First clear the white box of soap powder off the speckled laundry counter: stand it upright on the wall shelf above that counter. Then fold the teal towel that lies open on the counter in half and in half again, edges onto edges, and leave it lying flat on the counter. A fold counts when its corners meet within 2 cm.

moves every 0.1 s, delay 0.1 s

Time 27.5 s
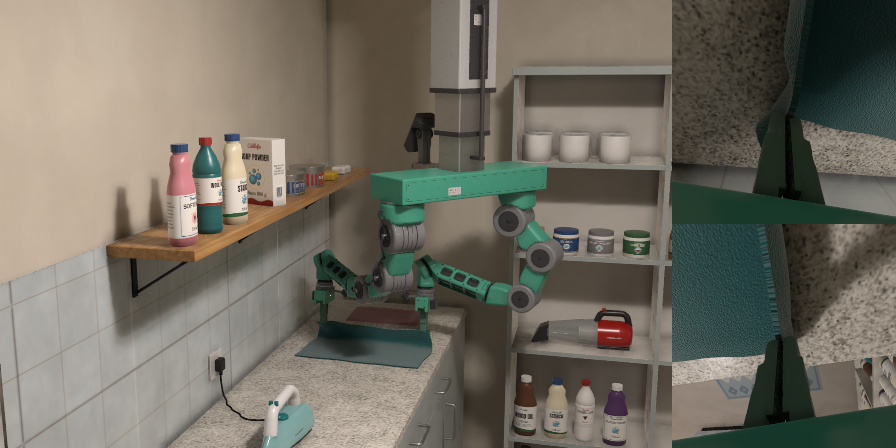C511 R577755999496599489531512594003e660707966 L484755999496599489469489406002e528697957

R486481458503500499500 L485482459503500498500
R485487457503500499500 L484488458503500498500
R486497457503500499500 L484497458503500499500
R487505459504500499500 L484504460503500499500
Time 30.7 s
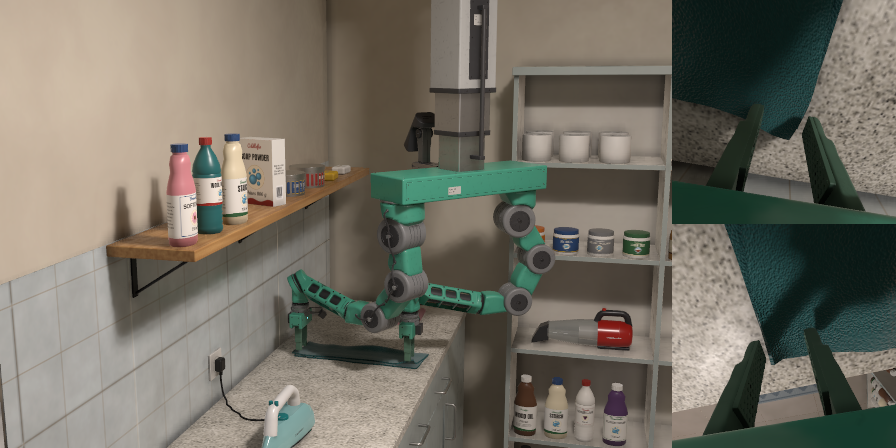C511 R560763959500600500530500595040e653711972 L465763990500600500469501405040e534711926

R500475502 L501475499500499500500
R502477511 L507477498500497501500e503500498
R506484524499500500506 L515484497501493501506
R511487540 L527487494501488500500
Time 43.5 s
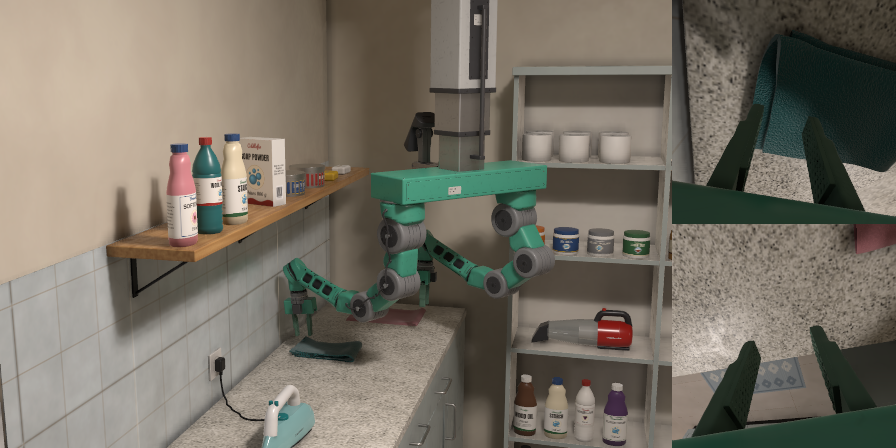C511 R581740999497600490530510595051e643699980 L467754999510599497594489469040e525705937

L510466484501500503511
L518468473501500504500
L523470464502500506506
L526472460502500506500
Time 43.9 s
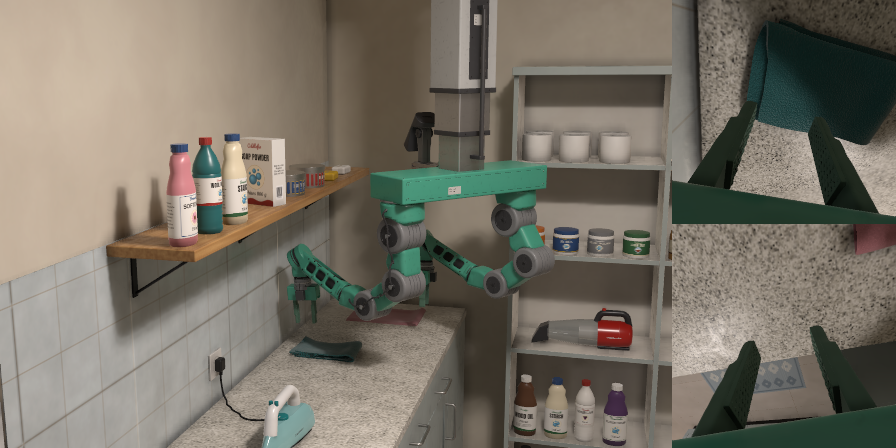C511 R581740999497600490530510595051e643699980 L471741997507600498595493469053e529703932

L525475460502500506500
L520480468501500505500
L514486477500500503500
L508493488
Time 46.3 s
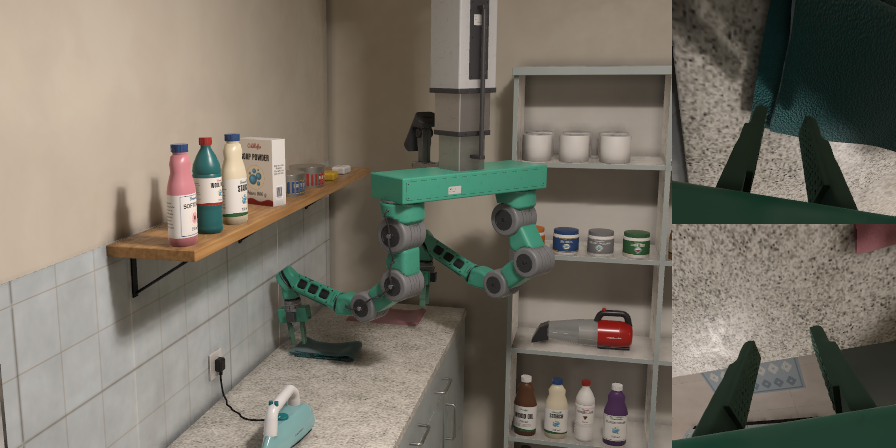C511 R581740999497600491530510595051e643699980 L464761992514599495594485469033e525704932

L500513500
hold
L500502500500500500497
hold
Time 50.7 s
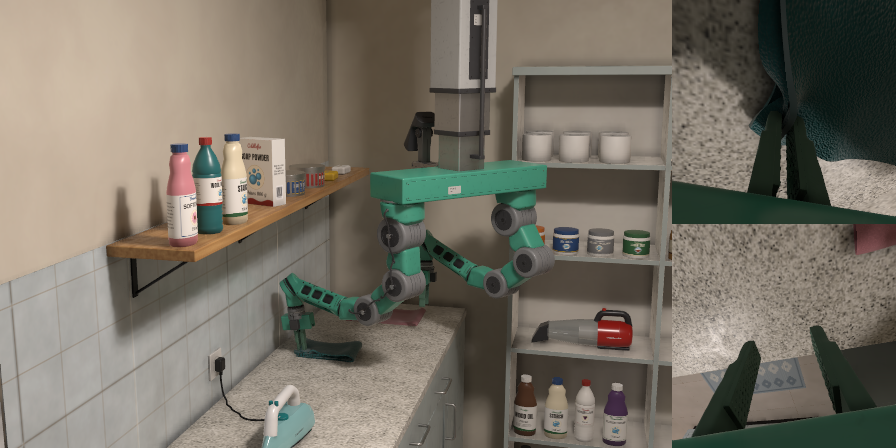C511 R581740999497600491530510595051e643699980 L467767991513599495594486469007e528707930

hold
L502500499
L502496499
L501493499
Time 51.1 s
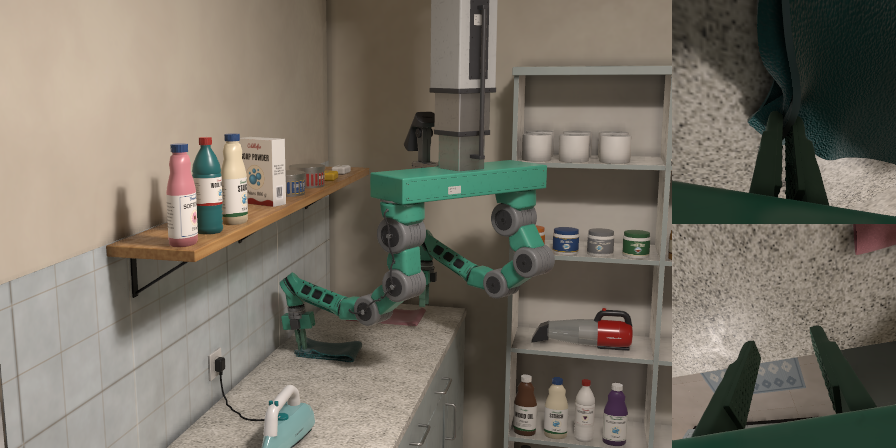C511 R581740999497600491530510595051e643699980 L467766990514599495594485469006e528706930

L499493500500500500490
L498495500
hold
hold
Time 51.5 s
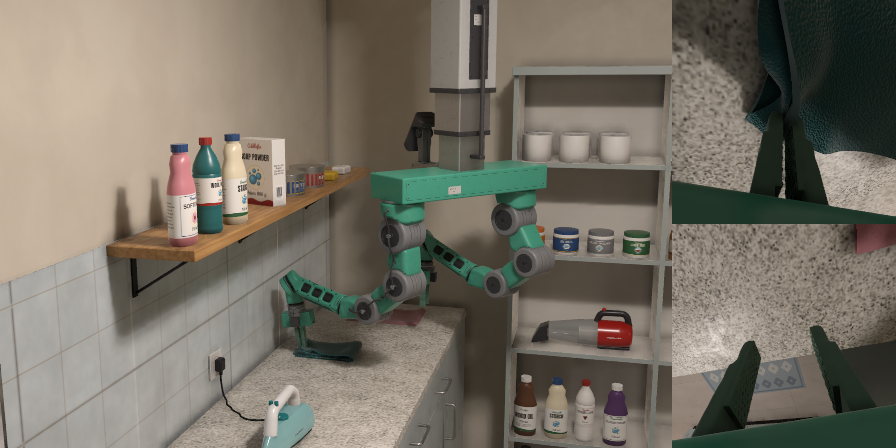C511 R581740999497600491530510595051e643699980 L467764990514599495594485469006e528706930

hold
hold
hold
L501499500501500500511
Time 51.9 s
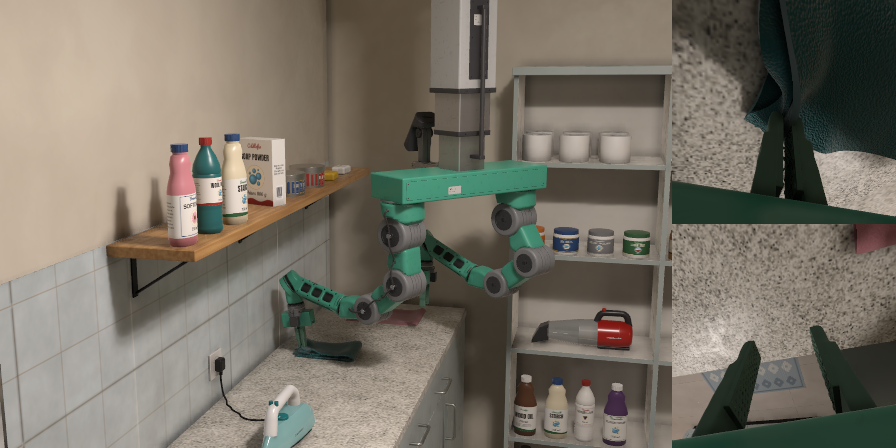C511 R581740999497600491530510595051e643699980 L467764990514599495594485469004e528706930

L503498499
hold
hold
hold
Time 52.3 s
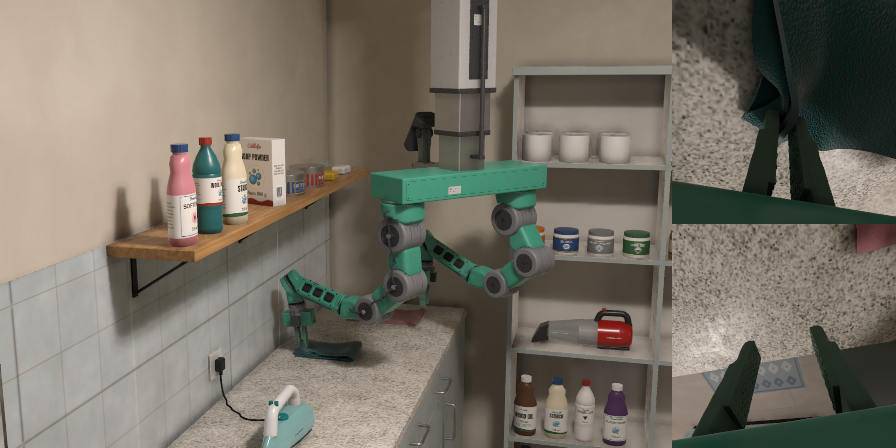C511 R581740999497600491530510595051e643699980 L468763990514599496594485469015e529706929

hold
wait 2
L499500497
L498499495
L498499493
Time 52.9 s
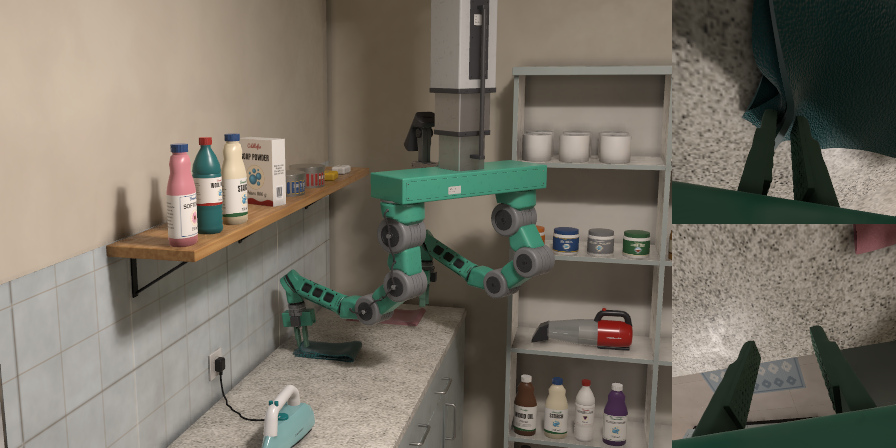C511 R581740999497600491530510595051e643699980 L467763989514599496594485469016e529706929

L498499493
hold
L499500497
hold
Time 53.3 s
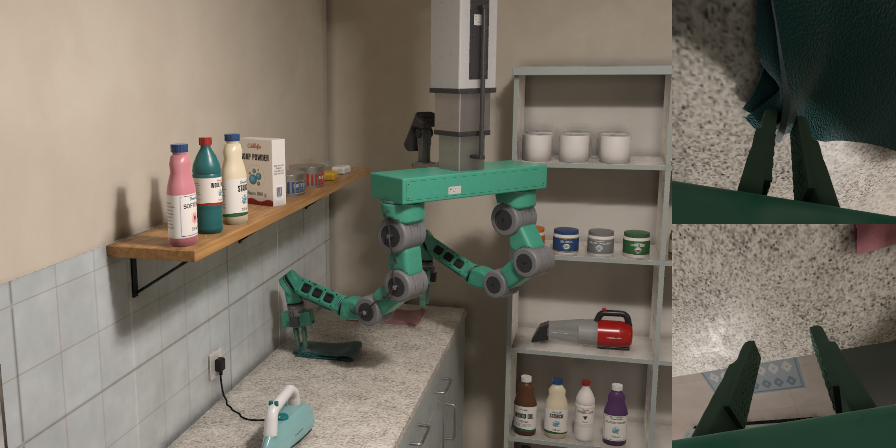C511 R581740999497600491530510595051e643699980 L467763987514599496594485469016e529706928

hold
hold
L495499504500500501512
L490497507500500503524
L487495510500500504500
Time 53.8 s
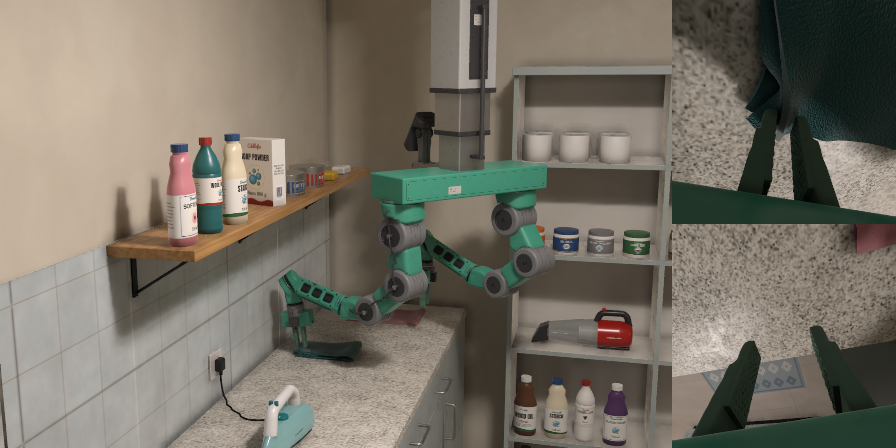C511 R581740999497600491530510595051e643699980 L466763988513599496594486469016e529706928

L488495509501500503500
L492497506501500502500
hold
hold
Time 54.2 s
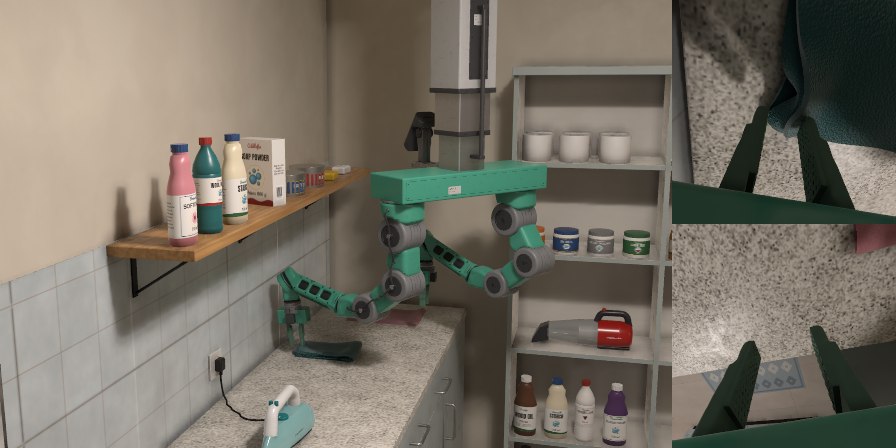C511 R581740999497600491530510595051e643699980 L462761991510599497594490469034e527705931

hold
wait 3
L501500495500499500495
L501501490500499501488
L502502485
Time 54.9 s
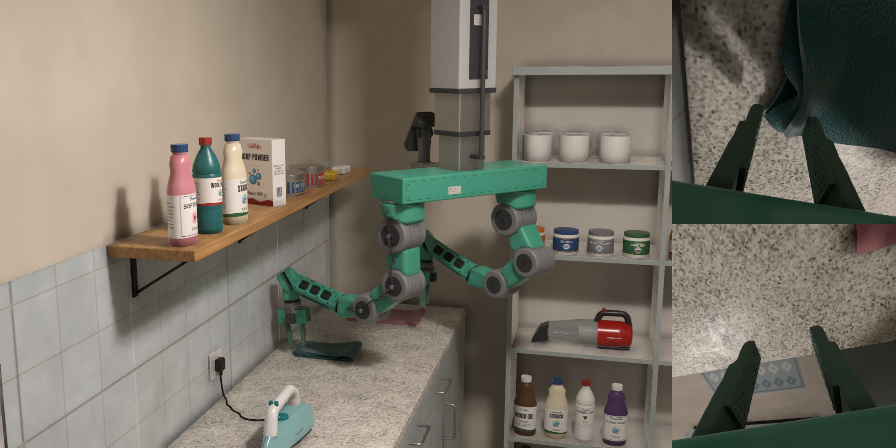C511 R581740999497600491530510595051e643699980 L462761990509600497595490469040e527705930

L502504486500500501484
L501507491
L501510496500500500480
L501509498
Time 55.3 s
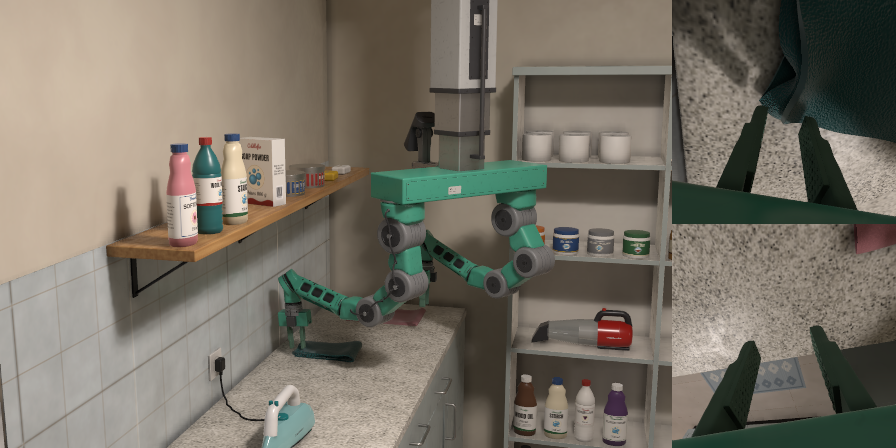C511 R581740999497600490530510595051e643699980 L462763985508600497595491470028e530707927

L502504498500500500490
L503502499
L503501499500500500494
L503501500
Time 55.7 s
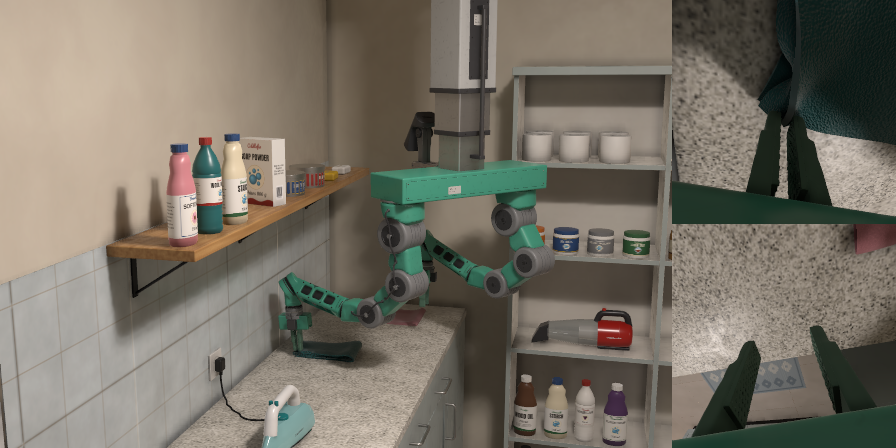C511 R581740999497600491530510595051e643699980 L463765985508600497595491470009e531708926

L502500499
hold
hold
hold
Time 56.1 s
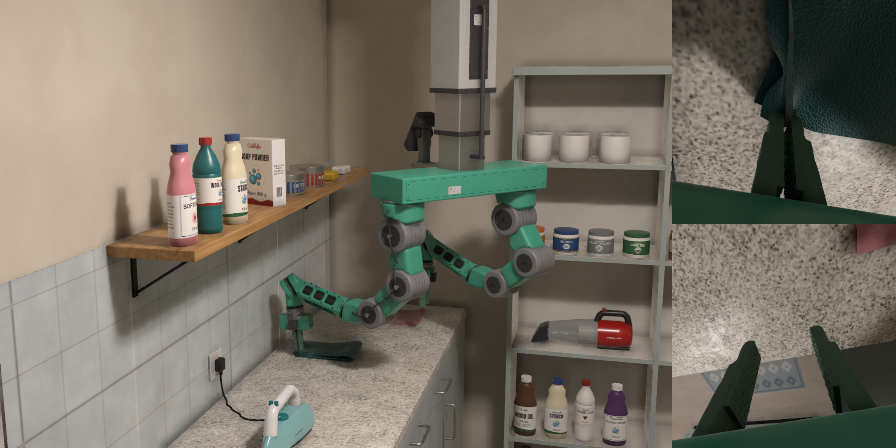C511 R581740999497600491530510595051e643699980 L464765985508600497595491470004e531708926

hold
L501501500
hold
L500501499
L500501499
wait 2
L500498500
L499495501501501500500
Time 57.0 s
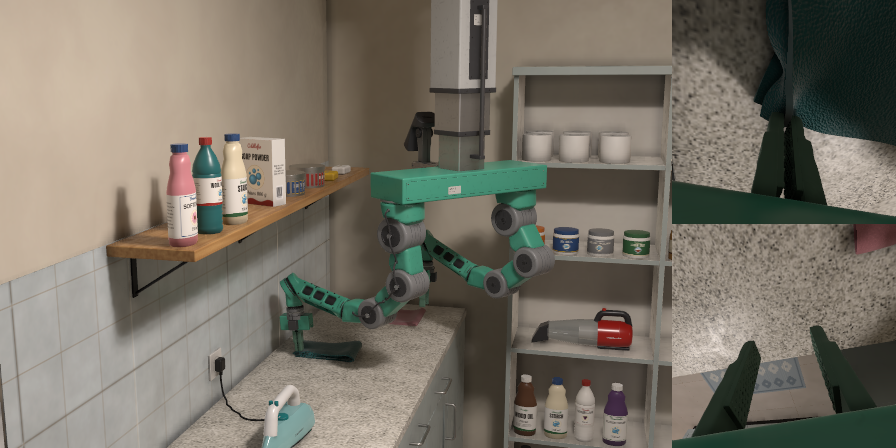C511 R581740999497600491530510595051e643699980 L464765984508600497595491470004e531708926

L498493501
L496494500
L496496500
hold
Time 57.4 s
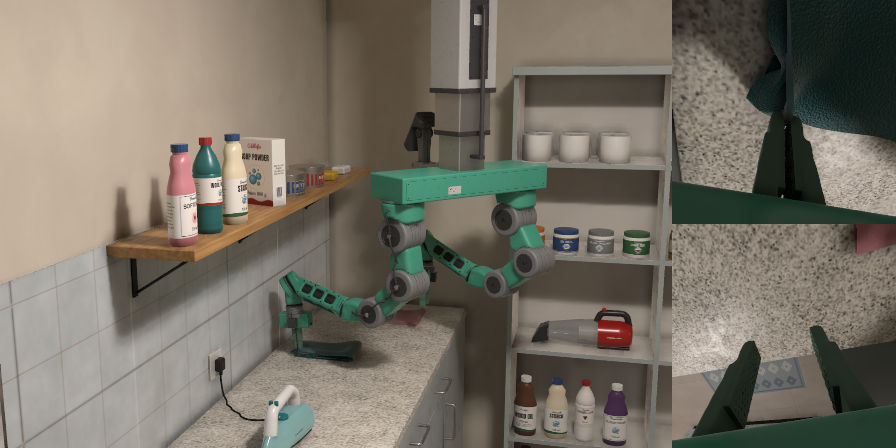C511 R581740999497600491530510595051e643699980 L463763984508600498595491469003e531707926

hold
hold
L496500502
L493499503
L493499503
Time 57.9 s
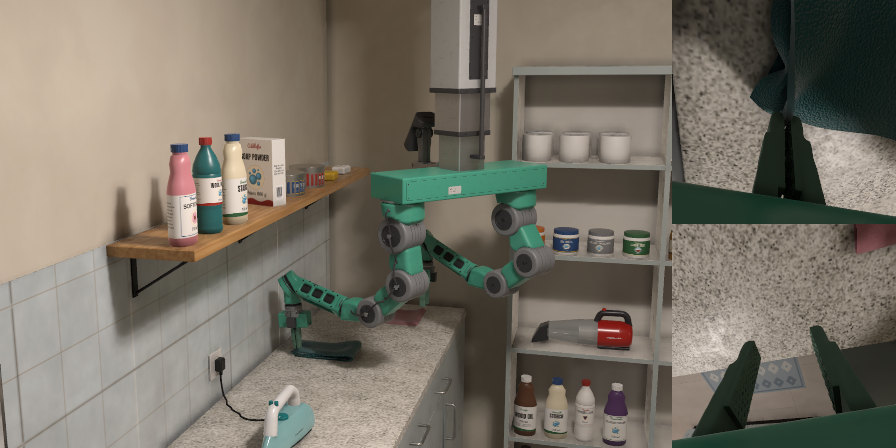C511 R581740999497600491530510595051e643699980 L462763985508600498595491469003e530707927

hold
hold
hold
hold
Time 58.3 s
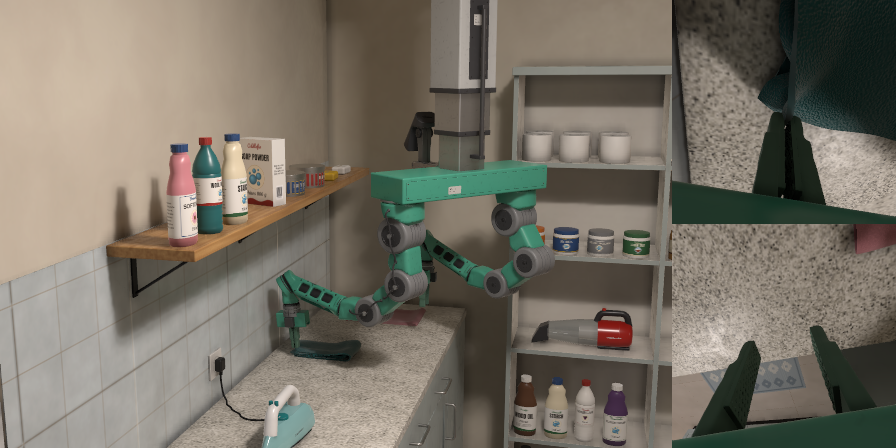C511 R581740999497600491530510595051e643699980 L461763985508600498595491469003e529707928

hold
L500499500499499500512
L500499500499499500527
L500498500
L500497500500500500537
L500495500
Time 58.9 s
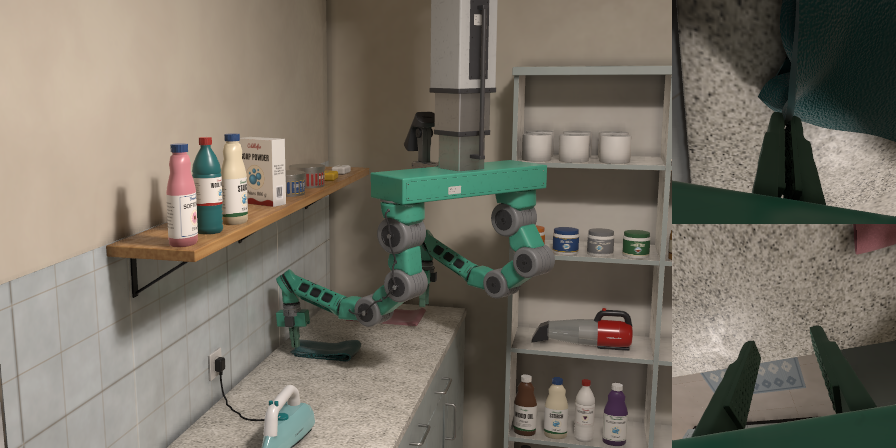C511 R581740999497600491530510595051e643699980 L461762985508600497595491470003e529706928

L500492500500500500534
L500486500
L500479500500500500522
L502472499
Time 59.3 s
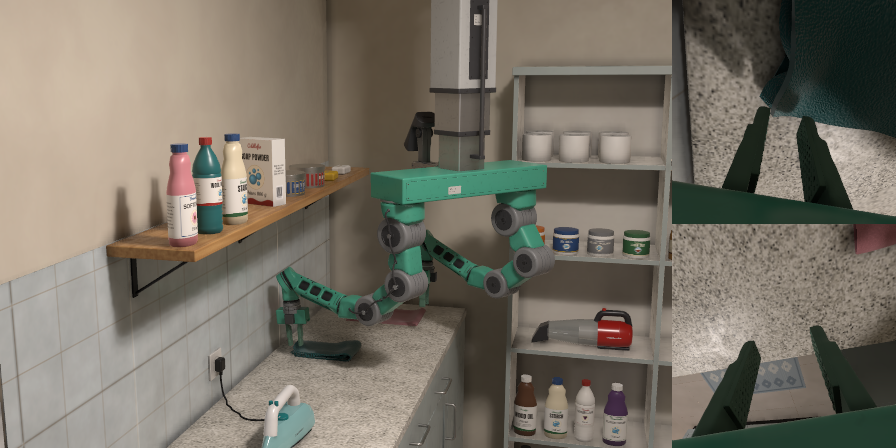C511 R581740999497600491530510595051e643699980 L461759985508600497595491470033e529706928

L507467498500500501510
L516463496501500503500
L526463494501500504507
L534465492502500505500
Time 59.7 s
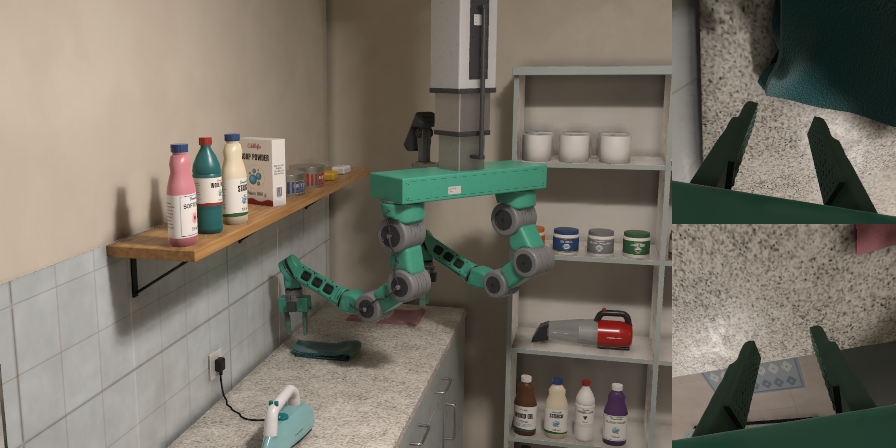C511 R581740999497600490530510595051e643699980 L463747985506600498595494470052e531703927

L536467492502500506504
L531473493501500505500
L522482495501500503500
Re500501500 L512490497e509493492
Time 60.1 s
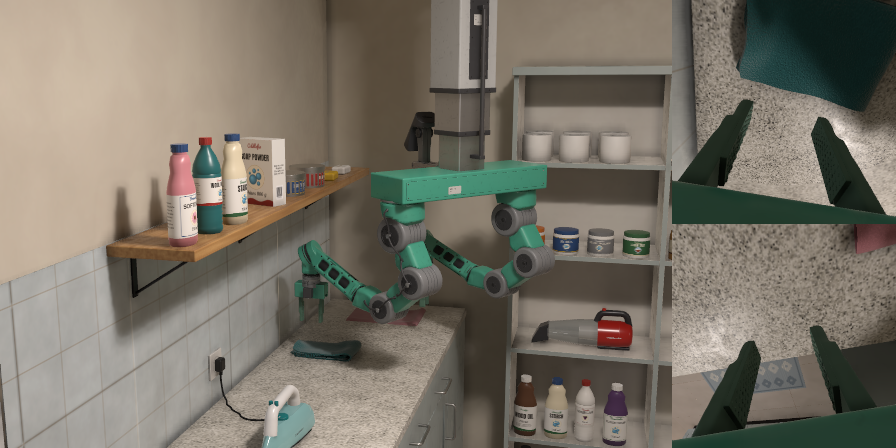C511 R581740999497600490530510595051e643699980 L476734982498600500595502470060e541702919

L504496498500500500500
L501500500
hold
hold
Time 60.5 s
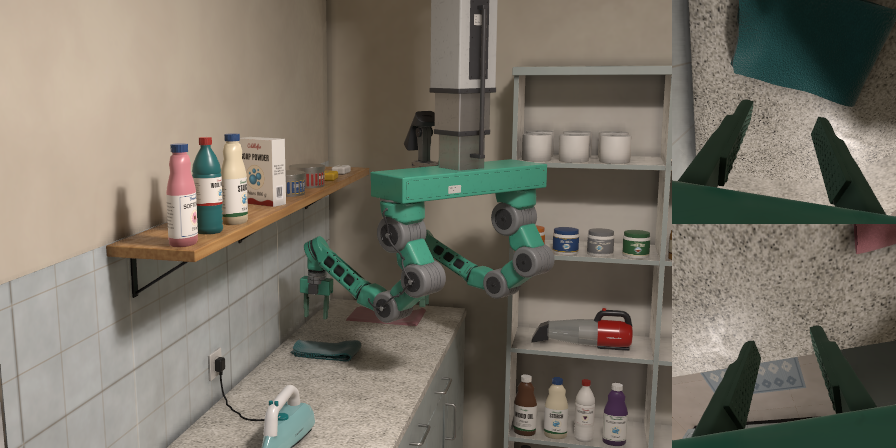C511 R581740999497600491530510595051e643699980 L479731981497600501595503469060e543700917

hold
L495506501499500498505
L490513503499500496517
L483523506498500493500
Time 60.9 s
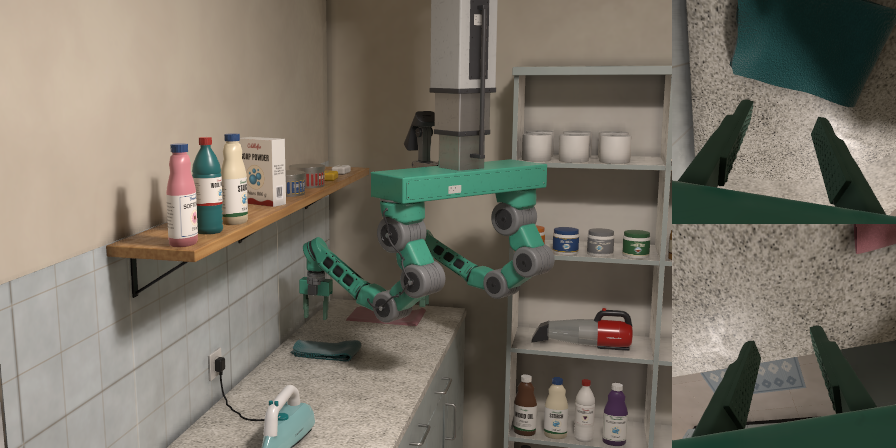C511 R581740999497600491530510595051e643699980 L478733981499600500595501469060e543700917

L478530507497500491529
L476535508497501490500
L476535508497501491525
L482530506498500493500
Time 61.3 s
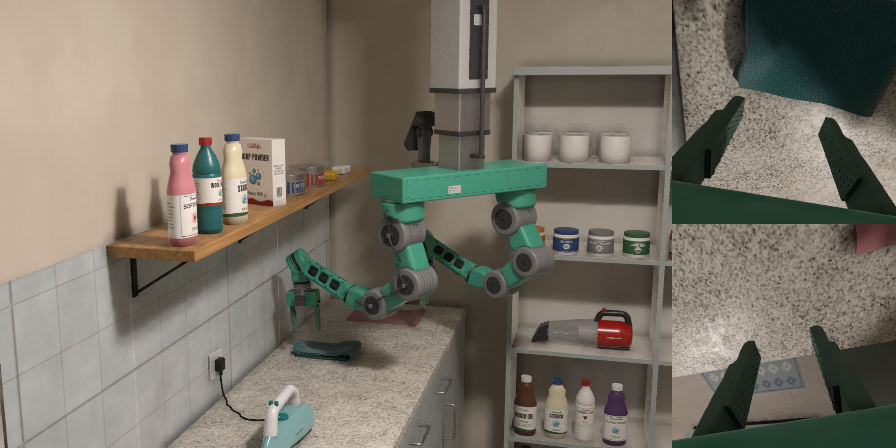C511 R581740999497600491530510595051e643699980 L470745984511599496594488469081e534700924

L487525504499500495509
L492521503499500497500
L495521502
L498520501
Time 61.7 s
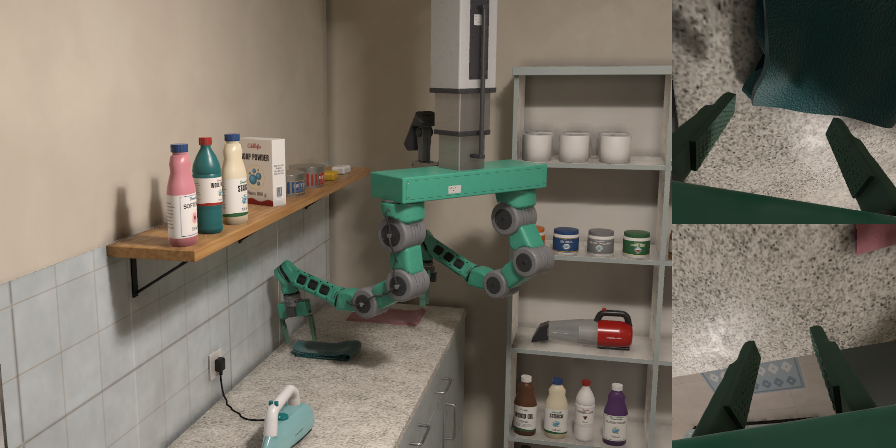C511 R581740999497600491530510595051e643699980 L465754986518598494593481469095e527700929

L499520500
L500519499
L500517500
L500510500
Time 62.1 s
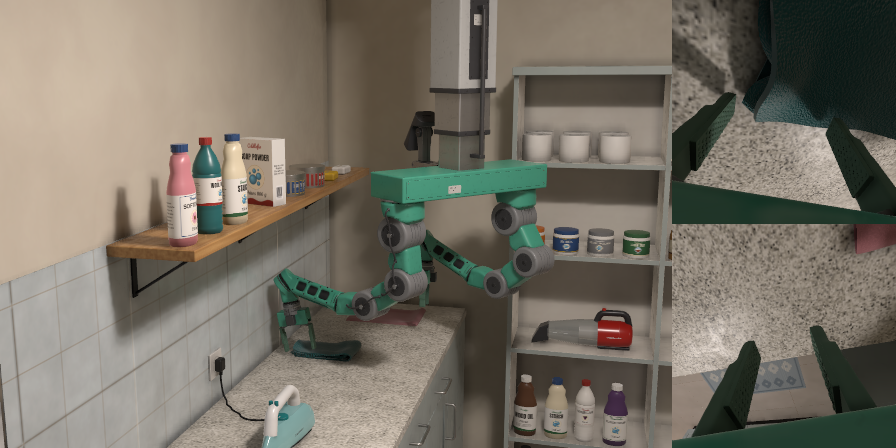C511 R581740999497600491530510595051e643699980 L465762986518598493593481469095e526702930

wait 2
L500500500
hold
L502501500
L504501499501500499500
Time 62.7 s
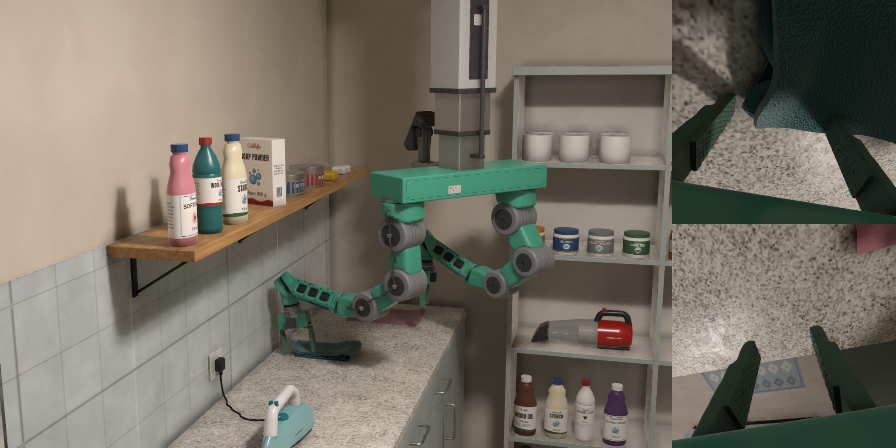C511 R581740999497600491530510595051e643699980 L465764986518598494593481469095e527703930

L506500499
L506500498
L506498499
L505496499
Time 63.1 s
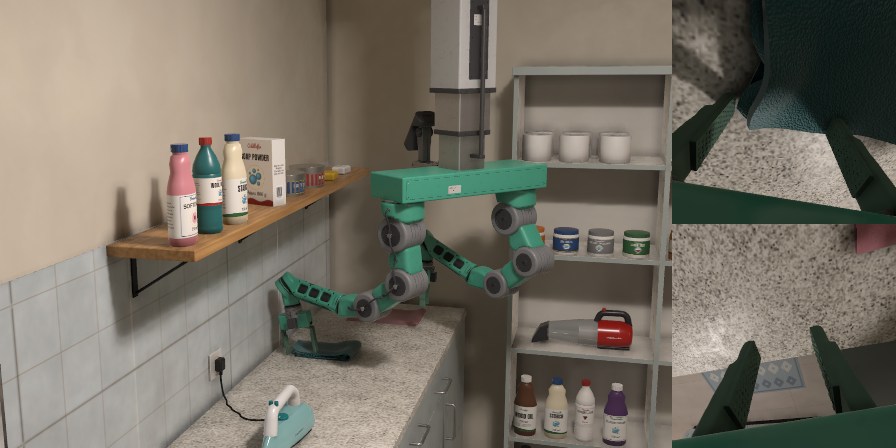C511 R581740999497600491530510595051e643699980 L467764985518598495593481469095e528703929

L503492499
L502492499
L503491499
L504491499
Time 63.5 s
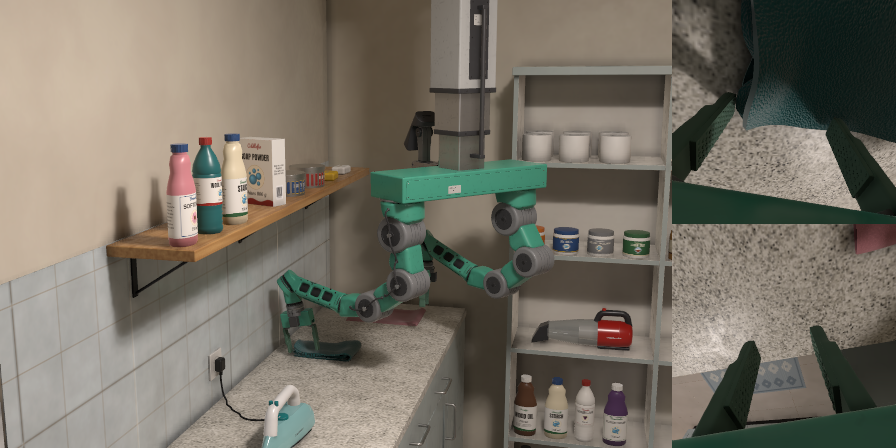C511 R581740999497600491530510595051e643699980 L468761985518598495593481469095e529703928

L503493499
L502497499
hold
hold
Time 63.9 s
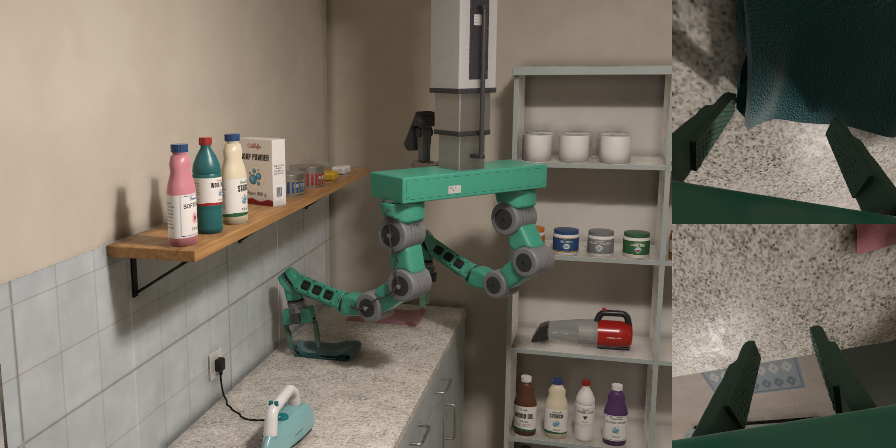C511 R581740999497600491530510595051e643699980 L469759984518598495593481469095e530702927

hold
L499503501
L497507501499499500500
L495509502
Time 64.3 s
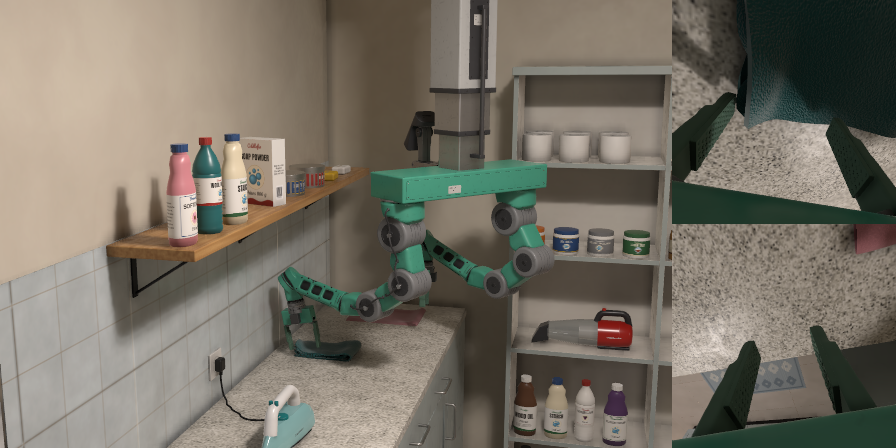C511 R581740999497600491530510595051e643699980 L469760985519598494593481469095e530702927

L495509502
L495508502
L494507501
L493504502
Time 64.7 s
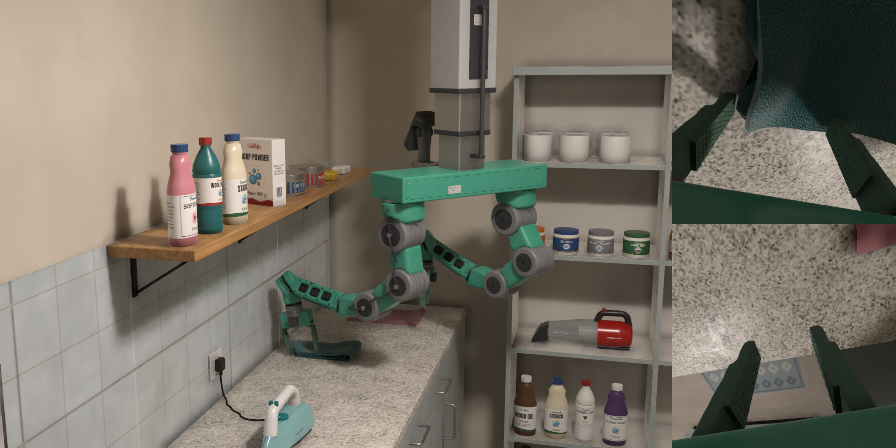C511 R581740999497600491530510595051e643699980 L467763985519598494593480470095e528703929

L492500502
L494492501
L498484500
L500474500
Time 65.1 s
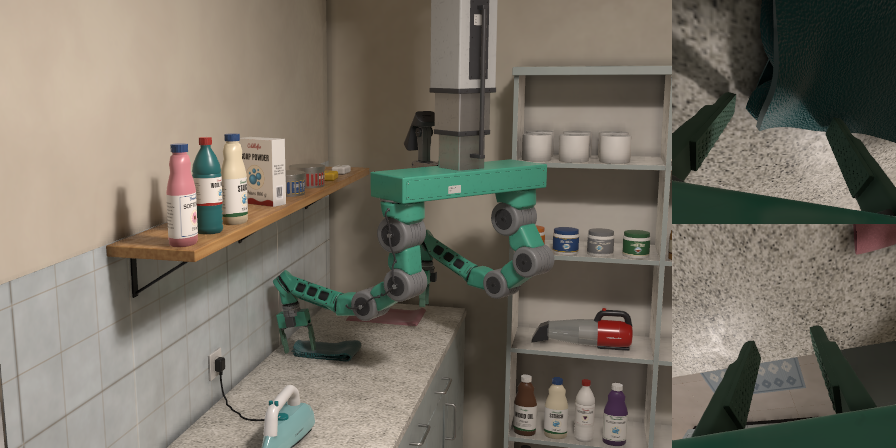C511 R581740999497600491530510595051e643699980 L464762986519598494593480470095e526702930

L501468500500500500496
L503465499501501502500e503494498
L508465498501500503483
L516466495502500506500
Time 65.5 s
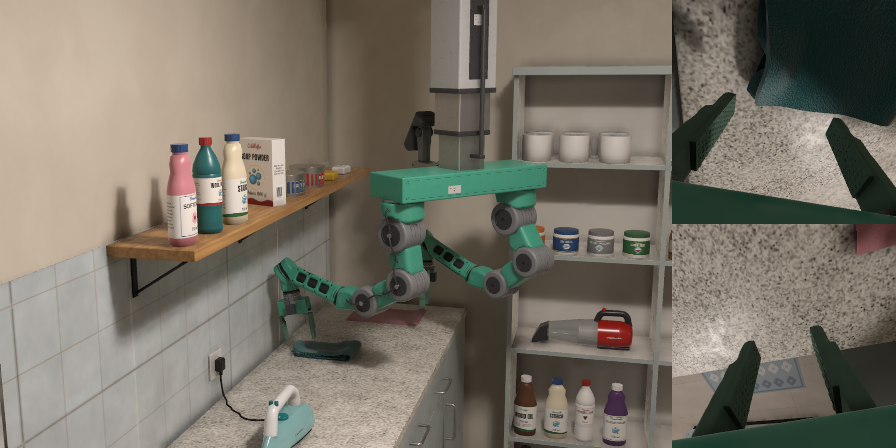C511 R581740999497600491530510595051e643699980 L465749986517598495594483470095e527699930

L523466493503500509471
L527469491503500511500
L527473491503500510476
L521479493502500508500
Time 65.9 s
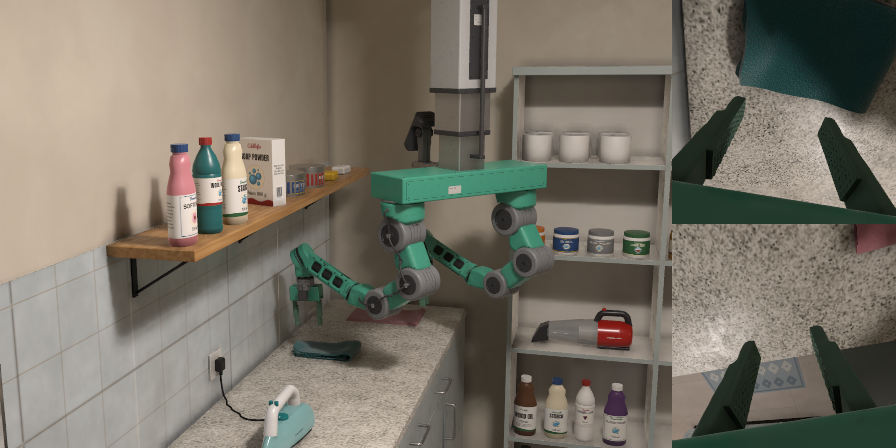C511 R581740999497599490530510595051e643699980 L474737983504600499595496470071e536699923

L515485495502500506500
L508492498
hold
L500500500
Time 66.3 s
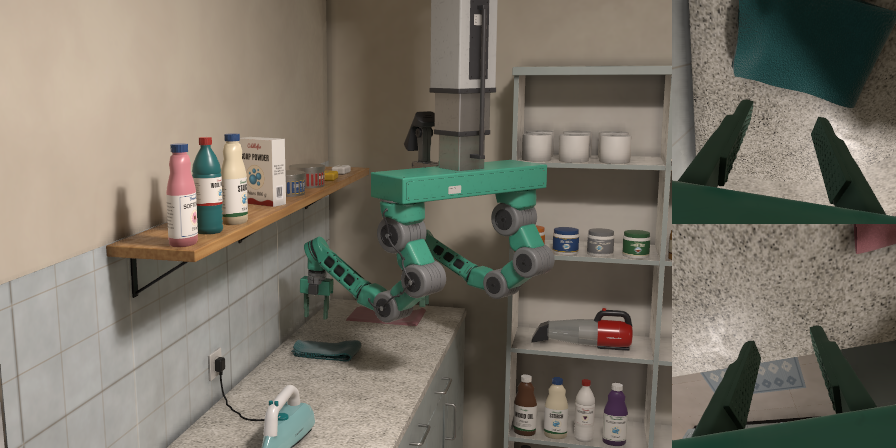C511 R581740999497600490530510595051e643699980 L479731981497600501595503469060e544700917

hold
hold
L496507501499500499503
L490514503499500497508
L482525506498500494500
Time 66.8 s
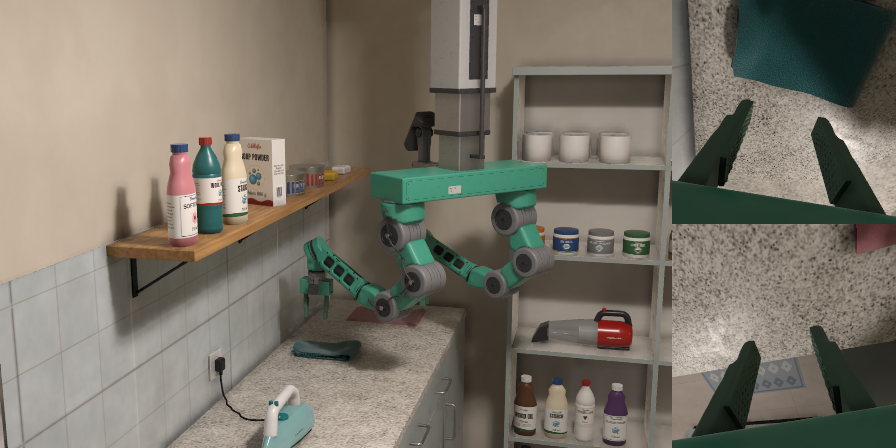C511 R581740999497600491530510595051e643699980 L479732981497600501595503469060e543699917

L476531508498500492512
L473536509497501491500
L474536509497501492500
L480531507498500494500
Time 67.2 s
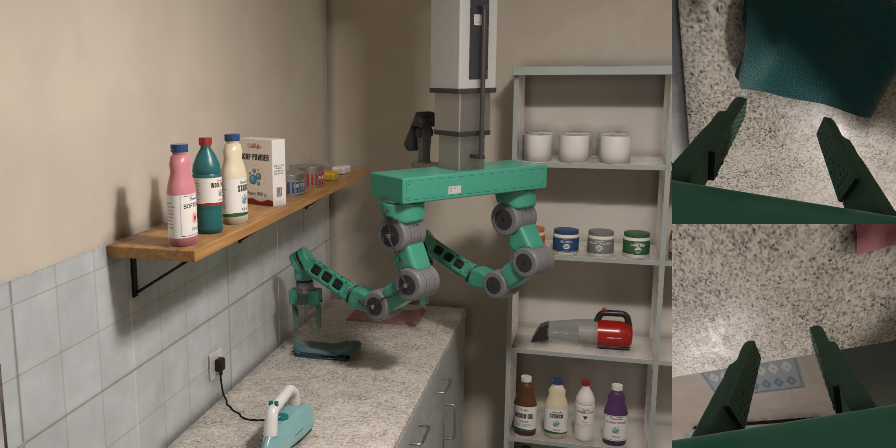C511 R581740999497600491530510595051e643699980 L470743984508600497595492469073e535700924

L486526504499500496503
L491522502500500498500
L494521502500500499500
L497521501e497508502
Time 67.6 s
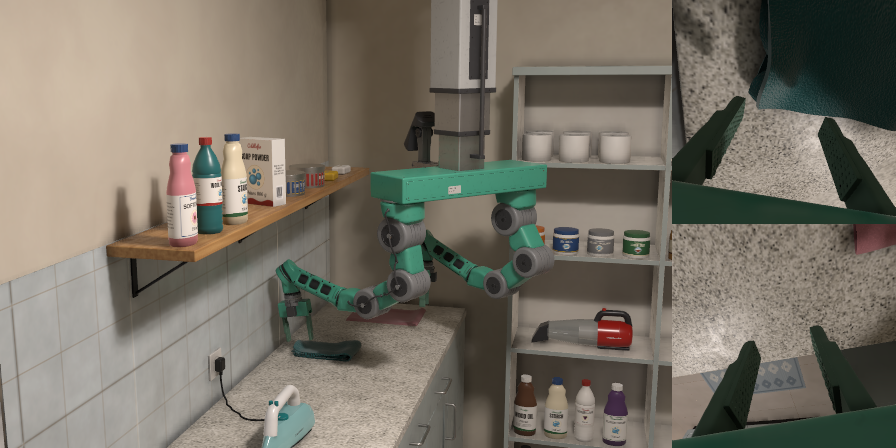C511 R581740999497600491530510595051e643699980 L464754986515599495594484469076e527700929

L499521500e500509500
Re500501500 L500520500500500500500e500509500
L500517500
L502511500
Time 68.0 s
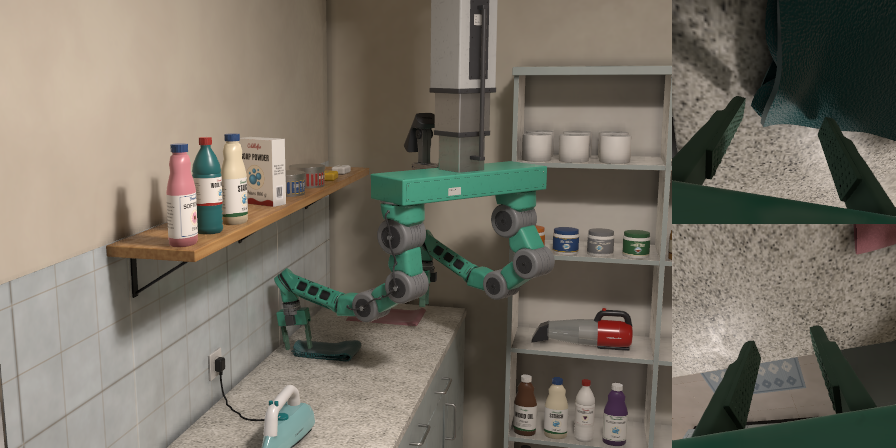C511 R581740999497600491530510595051e643700980 L463762986515599495594484469076e527703929

L504504499
L506500498
L506499498
L504497499
